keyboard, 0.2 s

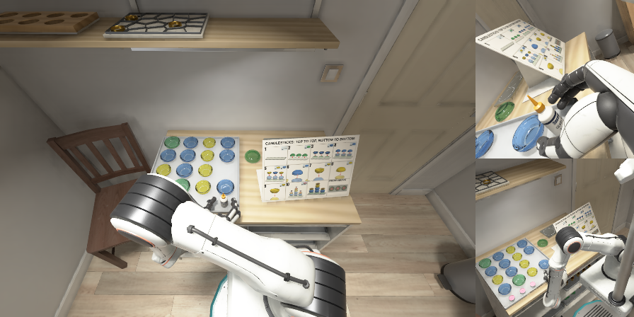R -63 776 390, 17 35 92, 98 0 -18, 66, tips 21 23 177, 33 110 178, 9 110 178, -14 57 94, -30 56 85. Base. Head 0 50. Camera 828, 0 77 64, 100 0 0

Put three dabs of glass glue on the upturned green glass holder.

> d1 f1 w2
